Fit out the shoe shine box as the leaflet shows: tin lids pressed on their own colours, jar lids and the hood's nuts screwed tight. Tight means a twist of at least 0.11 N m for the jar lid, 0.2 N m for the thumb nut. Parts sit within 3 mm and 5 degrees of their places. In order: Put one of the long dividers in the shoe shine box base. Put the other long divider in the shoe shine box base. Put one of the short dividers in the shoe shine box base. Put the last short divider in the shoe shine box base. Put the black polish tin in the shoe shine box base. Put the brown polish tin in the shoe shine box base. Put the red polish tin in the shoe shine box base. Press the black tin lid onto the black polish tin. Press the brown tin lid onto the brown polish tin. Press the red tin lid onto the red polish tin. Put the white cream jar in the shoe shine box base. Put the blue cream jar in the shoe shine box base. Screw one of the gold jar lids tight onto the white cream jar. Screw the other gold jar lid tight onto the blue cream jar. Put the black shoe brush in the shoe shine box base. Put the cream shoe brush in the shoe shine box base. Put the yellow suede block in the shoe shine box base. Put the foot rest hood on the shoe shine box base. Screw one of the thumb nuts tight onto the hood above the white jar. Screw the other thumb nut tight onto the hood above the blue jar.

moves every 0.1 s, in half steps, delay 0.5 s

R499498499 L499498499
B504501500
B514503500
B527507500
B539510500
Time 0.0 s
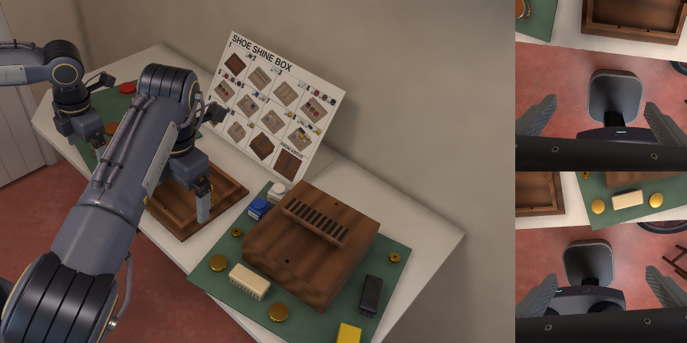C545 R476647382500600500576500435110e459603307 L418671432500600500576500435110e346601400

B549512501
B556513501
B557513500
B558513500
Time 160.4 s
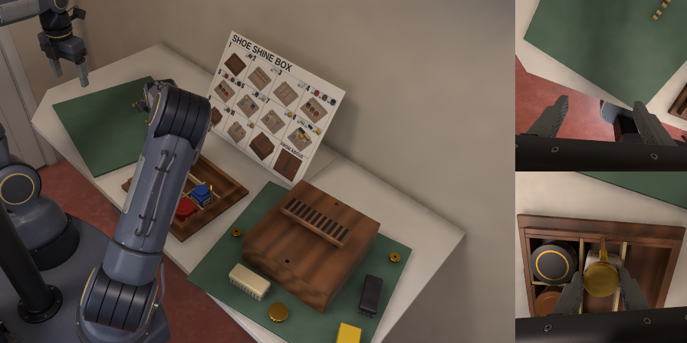C545 R453712470501600501563499578042e474617404 L384674508500600500590500457080e353601438

R501498496500610500500
R499500496500610500500
R500500497500612500500
R501498499499610499500
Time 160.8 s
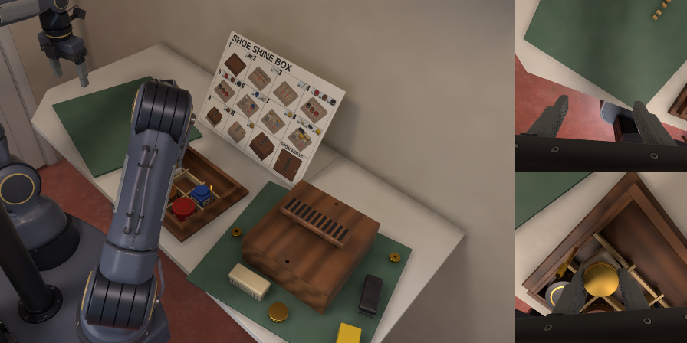C545 R453712470500600500600500504042e467615403 L384674508500600500590500457080e353601438

R500498497500610500500
R500500497501610499500
R499500496500610500500
R500498497500602500500
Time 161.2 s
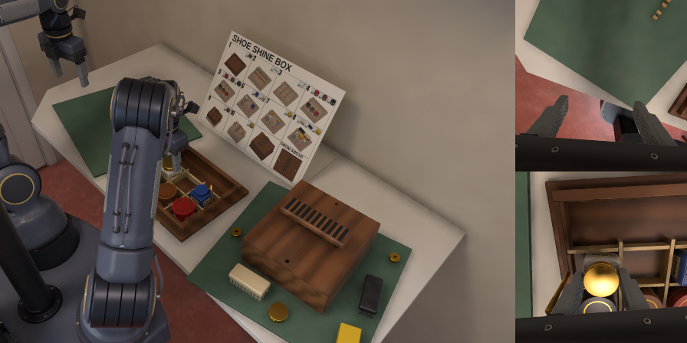C545 R453713470500600500561500421042e456613403 L384674508500600500590500457080e353601438

R501498499500564500500
R501498496500524500500
R501500496501504499504
hold
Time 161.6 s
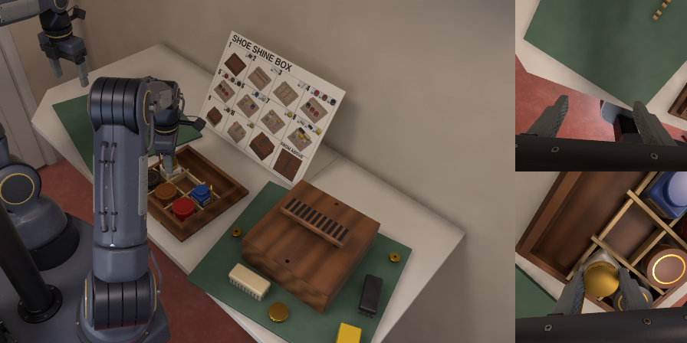C545 R453713470500600500492500400042e449613403 L384674508500600500590500457080e353601438

hold
hold
hold
hold
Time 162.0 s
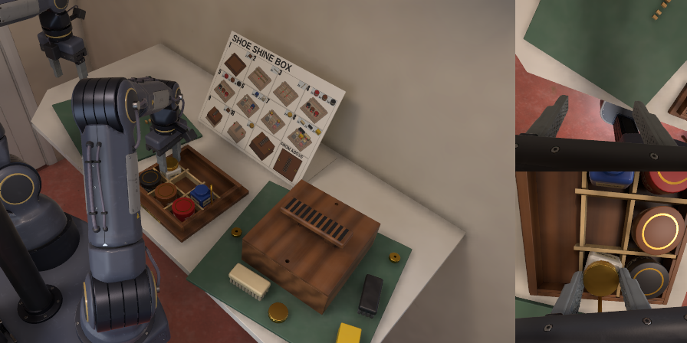C545 R453713470500600500446499416043e444613403 L384674508500600500590500457080e353601438

R500498497500502500500
hold
hold
hold
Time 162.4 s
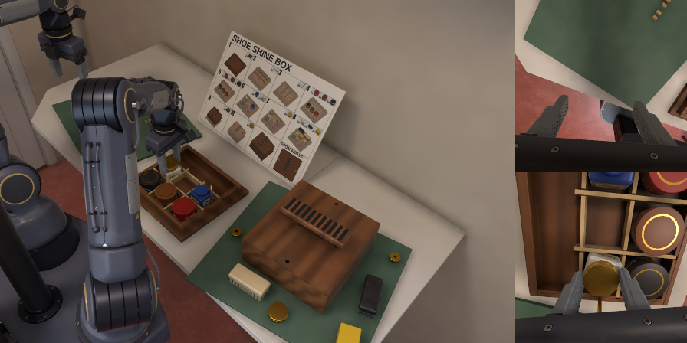C545 R453713470500600500446500416043e444613403 L384674508500600500590500457080e353601438

R500498497500522500500
R500498497500542500500
R500498497500530500500
R500498497500508500500
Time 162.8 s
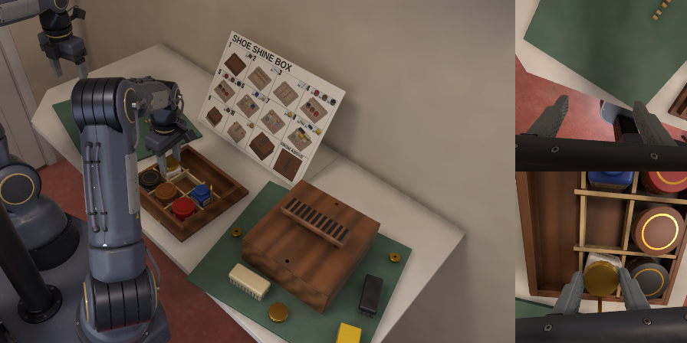C545 R453713470500600500446500416043e444613403 L384674508500600500590500457080e353601438

R501498499500480500500
R501498499500462500500
R500496497500470500500
hold
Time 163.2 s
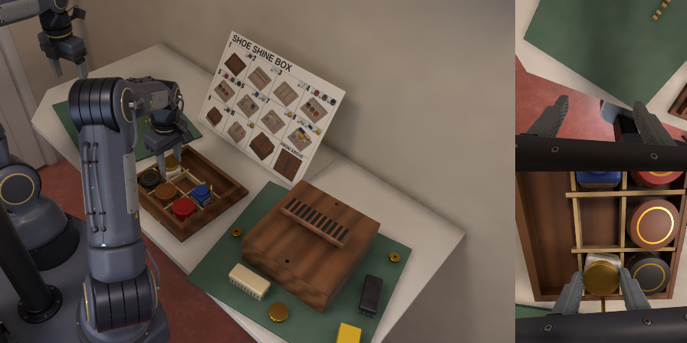C545 R453713470500600499434500425043e442614403 L384674508500600500590500457080e353601438

R500498497
hold
hold
R496498501
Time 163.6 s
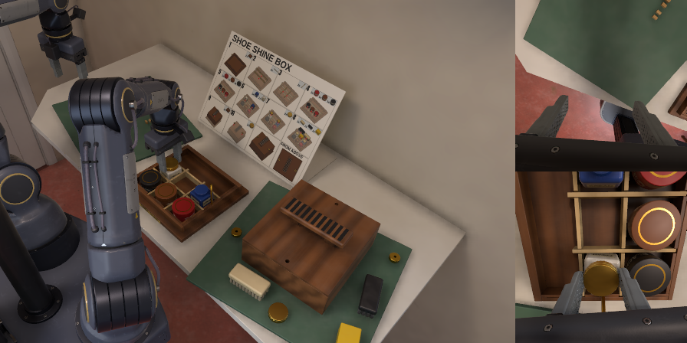C545 R453713470500600499441499419043e443613404 L384674508500600500590500457080e353601438

R493496504501500501500
R494500503
R499502499501500501514
R500502497500500500506
hold
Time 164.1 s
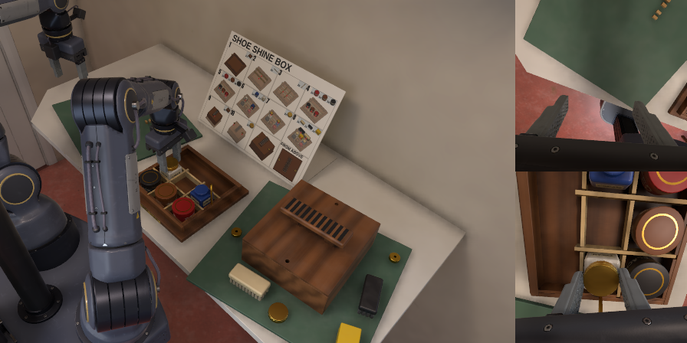C545 R453712470500600499446499416043e444613404 L384674508500600500590500457080e353601438

hold
hold
hold
hold
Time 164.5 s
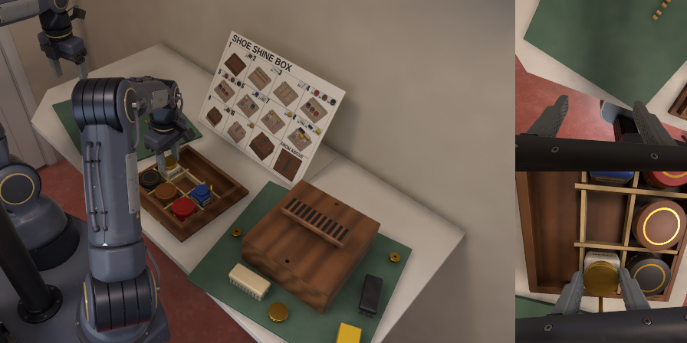C545 R452713471499600500446499416043e444614404 L384674508500600500590500457080e353601438

hold
R501480496501498499500
R504460490501494499513
R517446475501484501500
R533444454500472500500
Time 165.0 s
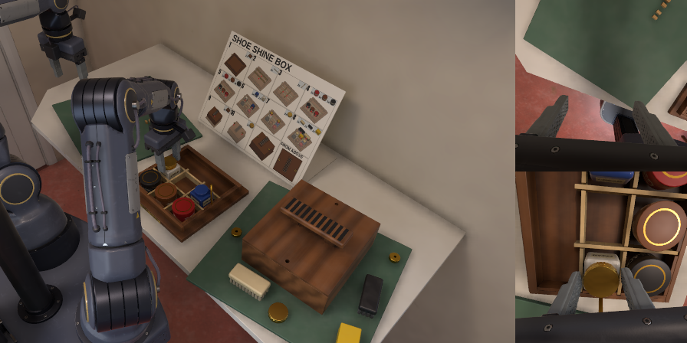C545 R452713471500600499446499416049e444614404 L384674508500600500590500457080e353601438

R549452433500458500500
R555464419500450500500
R558472413500446500500
R559476412499442499500
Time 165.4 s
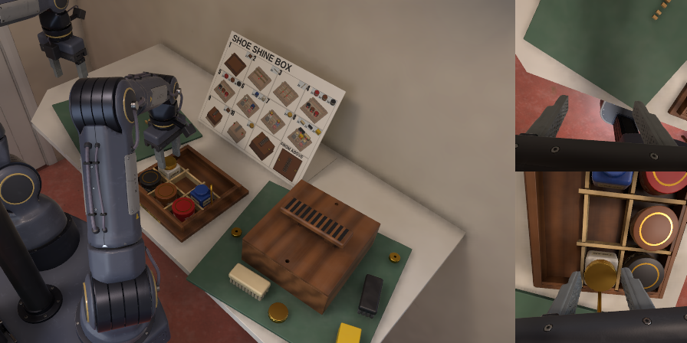C545 R454706469500600500451500413049e445610400 L384674508500600500590500457080e353601438

R559482415499442499500
R559486415499442499500
R561492410499440499500
R556498412500442500500
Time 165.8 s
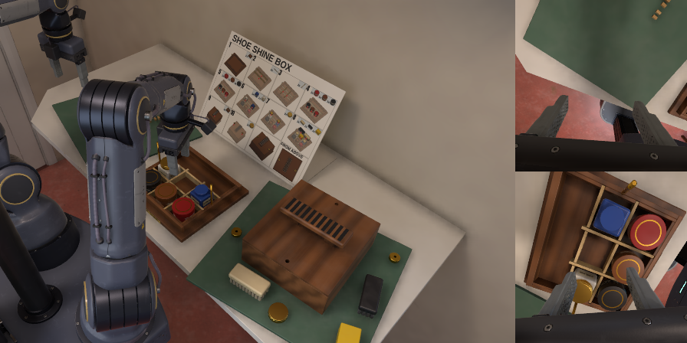C545 R464698455500600501479501402062e453604388 L384674508500600500590500457080e353601438

R561500410499442501500
R566502408499440499500
R569500410499440499500
R569498413499442499500
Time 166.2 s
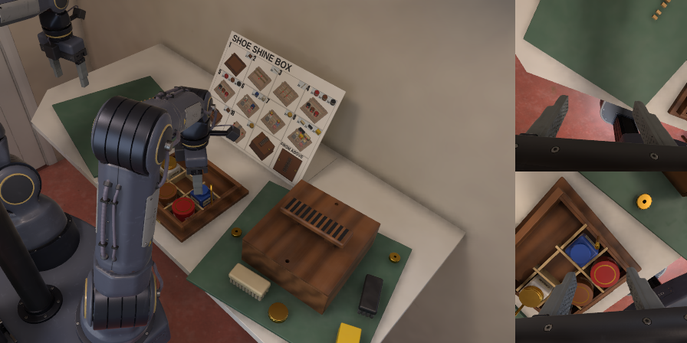C545 R477694436500600501524500403062e464599370 L384674508500600500590500457080e353601438

R566498413499442499500
R566498410499440499500
R566498410499440499500
R565500415499442499500
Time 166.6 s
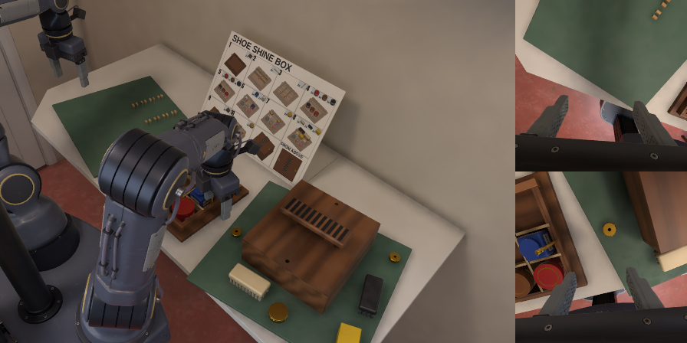C545 R491695417500600501564501423062e472599352 L384674508500600500590500457080e353601438

R563506416499442499500
R561512416499444499500
R553528423500452500500
R545544434500460500500
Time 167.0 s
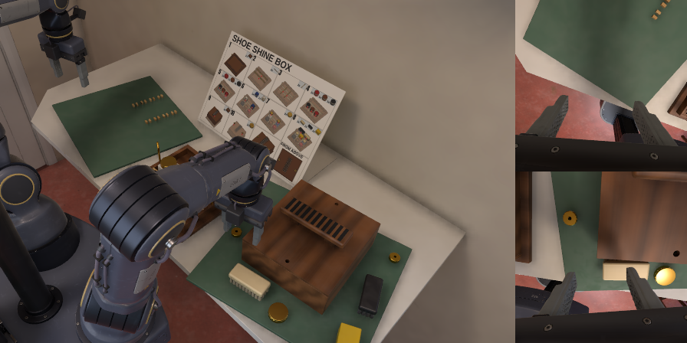C545 R508694396500600501593500464062e473601334 L384674508500600500590500457080e353601438

R530552454499470499500
R520554469500480497500
R512550483500488497500
R506544492
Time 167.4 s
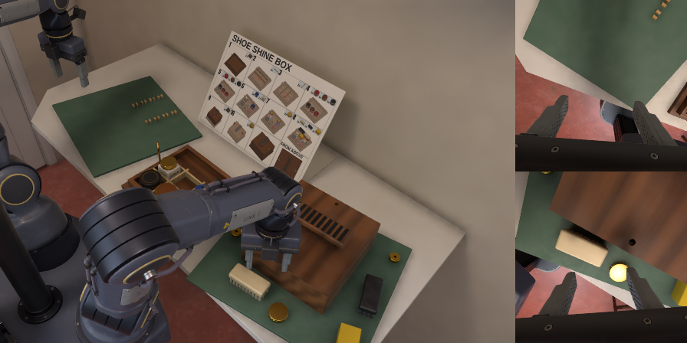C545 R519697380500600501600500500062e471602330 L384674508500600500590500457080e353601438

R500534497
R497522500500500500500
R497510500
hold
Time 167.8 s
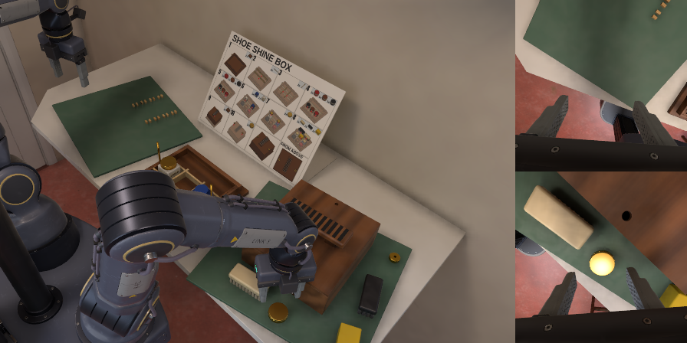C545 R526708371500600501598500520062e474601336 L384674508500600500590500457080e353601438

hold
hold
hold
hold
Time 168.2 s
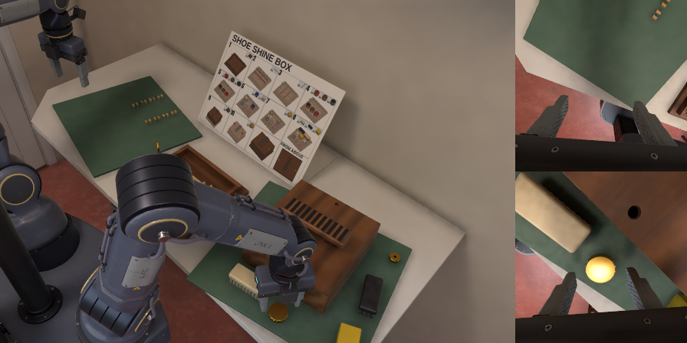C545 R526715370500600500598500521062e477601343 L384674508500600500590500457080e353601438

R497500500
hold
R497498500
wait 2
R500506494e503500514
R502514490
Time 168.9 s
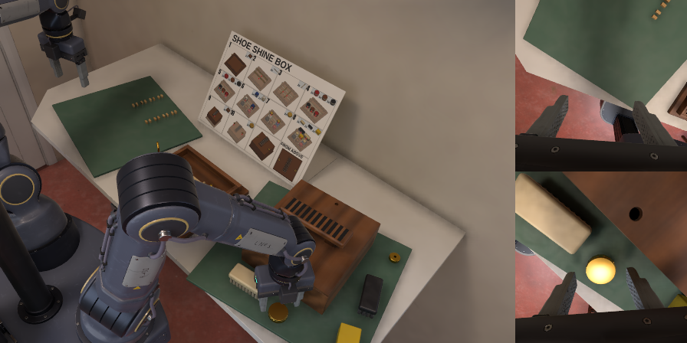C545 R526715371500600501598500521062e477601344 L384674508500600500590500457080e353601438

R502518493
R499518496
R500520497
R500520497
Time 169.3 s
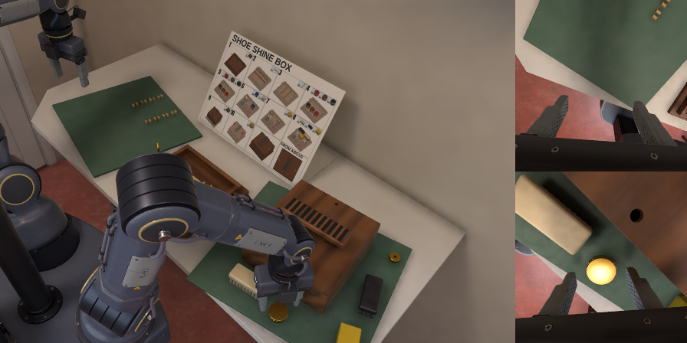C545 R526715371500600501598499521062e477601343 L384674508500600500590500457080e353601438

R501516499
R501510499
R500504500
R499500499
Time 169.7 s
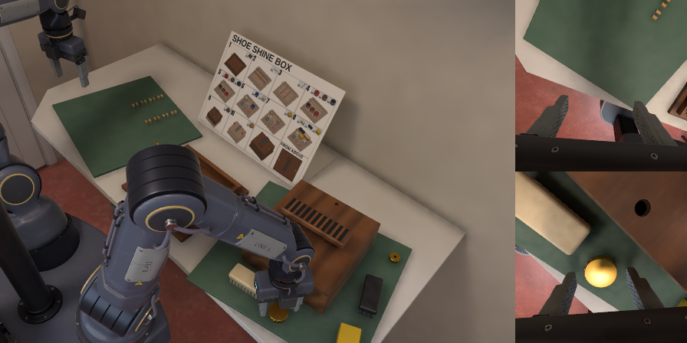C545 R526719370500600501598500521062e479601348 L384674508500600500590500457080e353601438

hold
R499498499500500500460
R499500499500500500460
R499500499500500500460
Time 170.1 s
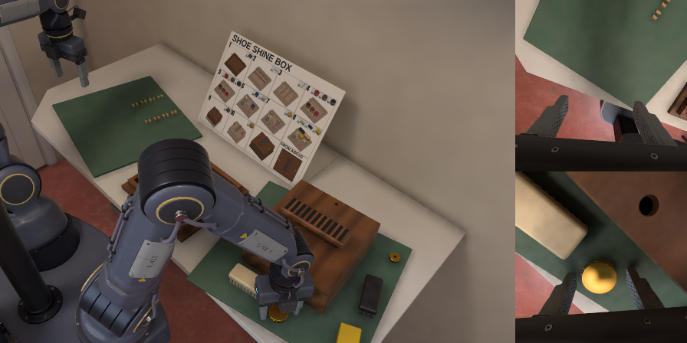C545 R527723370500600501598500521062e482602351 L384674508500600500590500457080e353601438

hold
R499498499500500500460
R500498497500500500490
R500498497500500500490
R499500499500500500490
hold
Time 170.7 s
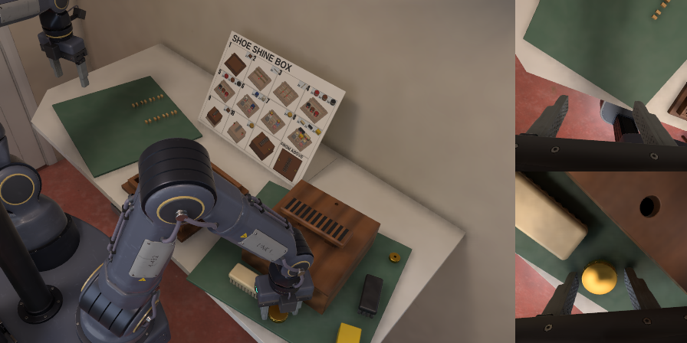C545 R526723370500600501598500521049e482602352 L384674508500600500590500457080e353601438

hold
R499498499
hold
hold
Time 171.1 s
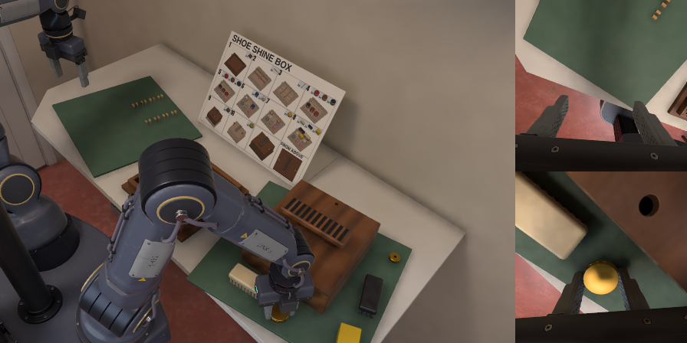C545 R527723370500600500598500521041e482602352 L384674508500600500590500457080e353601438

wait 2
R499480499
R500460500
R497438506500498500500
R491424514500494500500
R480420531500484500500
R467420552500474500500
R458432566500468500500
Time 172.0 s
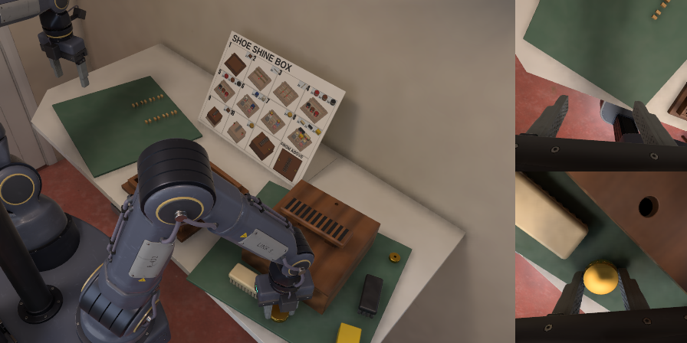C545 R527721370500600500598500521041e481602350 L384674508500600500590500457080e353601438

R452448571500466500500
R449466571500464503500
R448476573500462503500
R449484571500464500500
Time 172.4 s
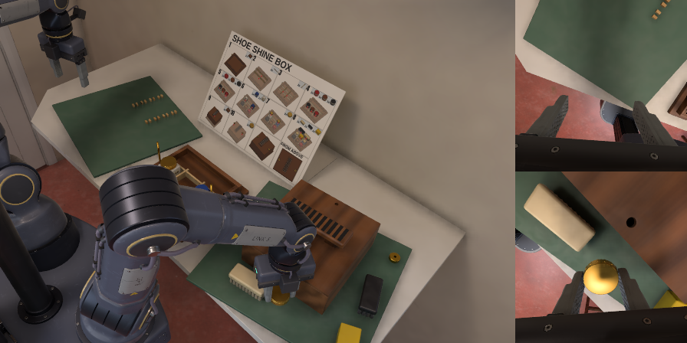C545 R525706374501600501596499527041e473601336 L384674508500600500590500457080e353601438

R448490573500464500500
R451496570501464501500
R452500571501464501500
R452502571503466500500
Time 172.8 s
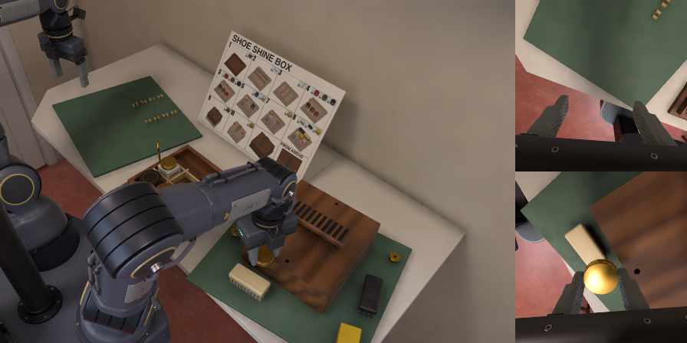C545 R515694389501600500586499550041e472602332 L384674508500600500590500457080e353601438

R448502573503464500500
R448502570500464500500e489496561
R448502570500464500500e486498563
R451500567501464501500
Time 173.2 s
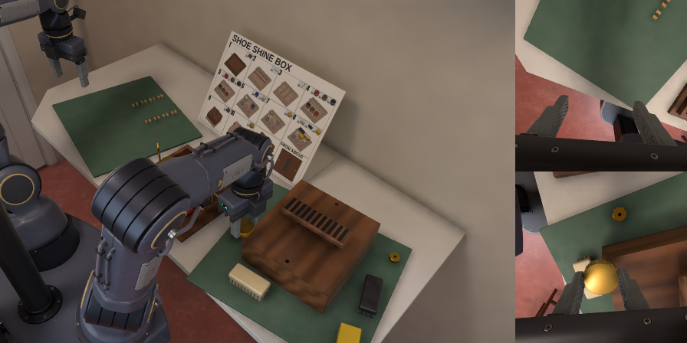C545 R504692405500600500569500572041e473600341 L384674508500600500590500457080e353601438

R452498569501464501500
R454502567501466499500
R457506564501466499500
R465514556501472501500
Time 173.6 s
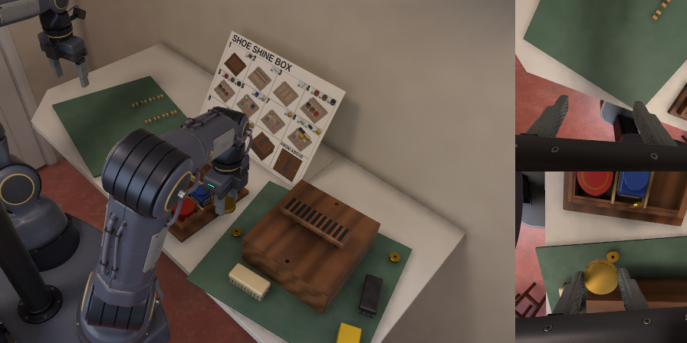C545 R493692421500600500547500588041e472599354 L384674508500600500590500457080e353601438

R474524548501478501500
R484532529501486501500
R493536513501492501500
R497530503
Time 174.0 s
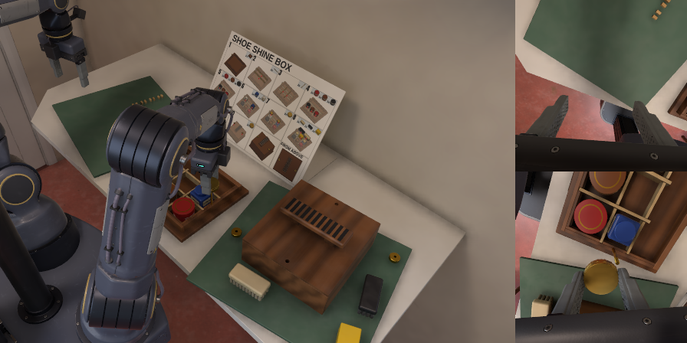C545 R482693437500600500521500598041e470600367 L384674508500600500590500457080e353601438

R499518499
R500508497
R500502497
hold
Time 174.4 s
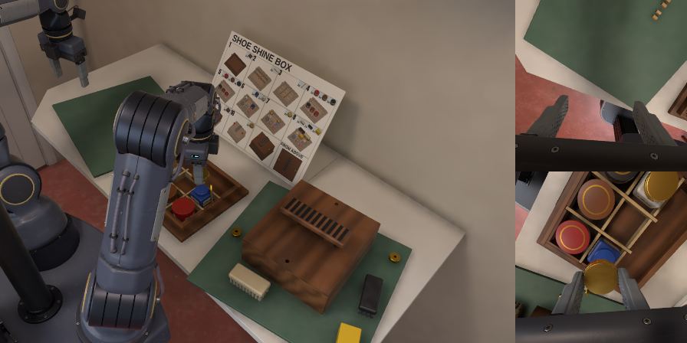C545 R476698447500600500504500600041e469602378 L384674508500600500590500457080e353601438

hold
hold
hold
hold
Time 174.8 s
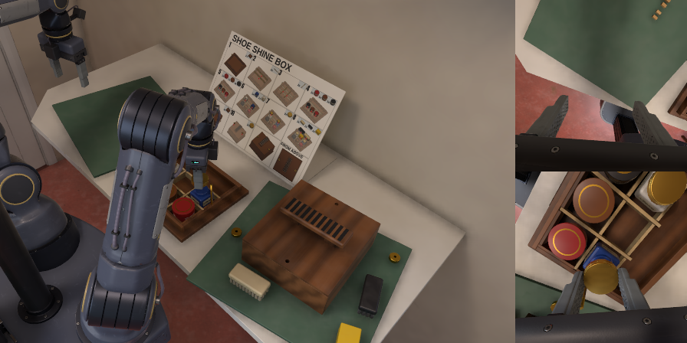C545 R476703448499600500503500600041e470603381 L384674508500600500590500457080e353601438

R501498496
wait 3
R501510499500500492500
R501520499499500484500
R499524499499500482500
R499522496500500483500e469500517
R499514496500500489500
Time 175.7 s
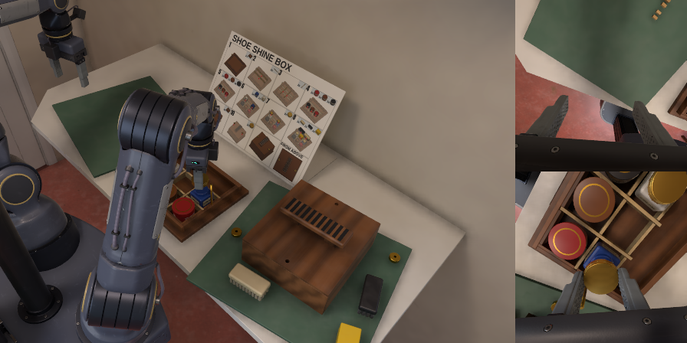C545 R476703448499600500503500600041e470603381 L384674508500600500590500457080e353601438

R500508497500500494500
R500506497
R501506499
R506504497
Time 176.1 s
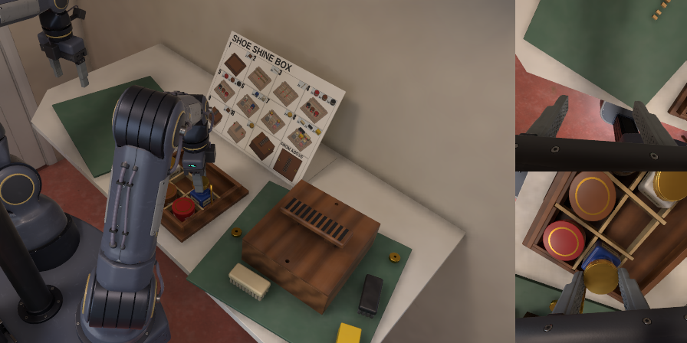C545 R476707448508600500503500600041e466604384 L384674508500600500590500457080e353601438

R510502496500500503500
R506502497501500516500
R499504499502500525500
R497506497503500520500
